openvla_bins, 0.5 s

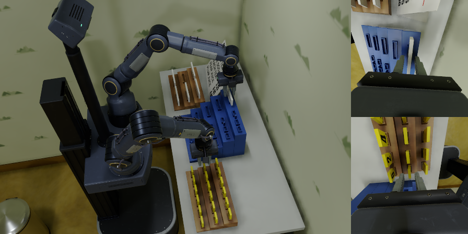R 125 195 1498, 8 65 76, -99 15 -2, 29. L 253 -113 1622, 8 65 75, 99 -15 3, 28. Base. Camera 1370, -8 -65 -75

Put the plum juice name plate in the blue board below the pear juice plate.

128 128 128 128 128 128 66 99 93 110 128 128 128 65 128 128 128
